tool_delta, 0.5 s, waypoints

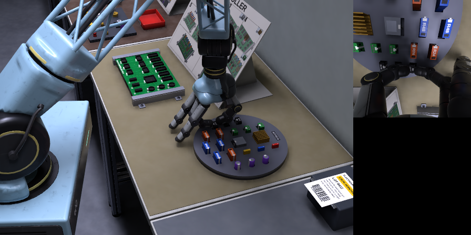R 107 896 1108, 4 100 0, -96 4 -29, 8, tips 0 -17 158, 30 114 166, 0 14 159, -30 115 165. Camera 919, 0 62 79, 100 0 0

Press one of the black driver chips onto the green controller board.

R500500481500500500492t500508496i500490506m500489495r500495504
